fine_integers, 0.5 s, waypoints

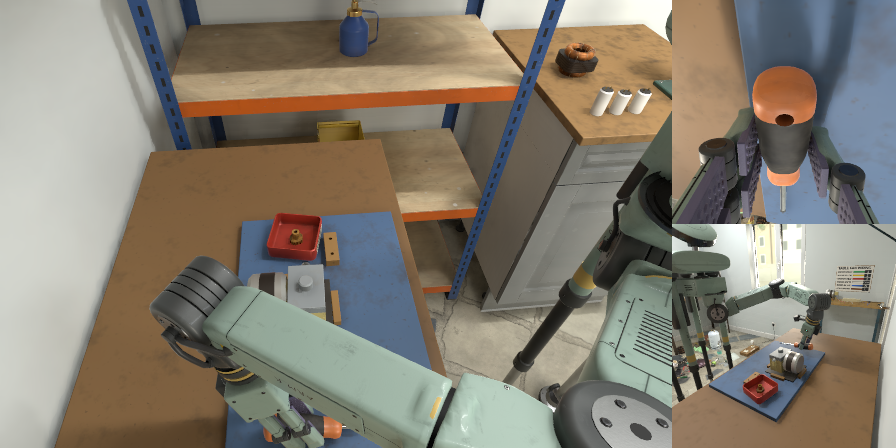R 708 40 48, -32 23 -92, -15 -97 -19, 31. Camera 710 239 632, -16 -67 -73, -97 23 0
70824,3998,4846,-28745,1726,4939,3119

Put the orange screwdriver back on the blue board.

71006,4127,4063,-28782,1717,4818,4639
